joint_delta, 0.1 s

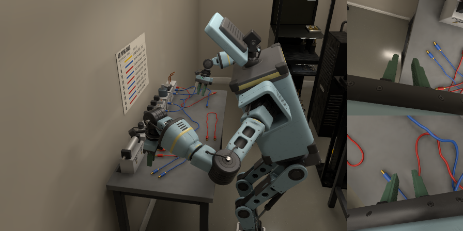R joints 95 92 -83 104 109 -62 -60, 417 -469 84, 18 38 -91, 91 -42 1, 28. L joints 77 69 -35 105 77 -103 28, 486 446 187, 17 0 -99, 2 -100 0, 28. Torso joints 417. Base. Camera 148 1340 916, 22 -85 -48, -97 -23 -4

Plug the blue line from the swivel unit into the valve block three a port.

R478520494534529467350500 L501499499499499499500500 B500500500
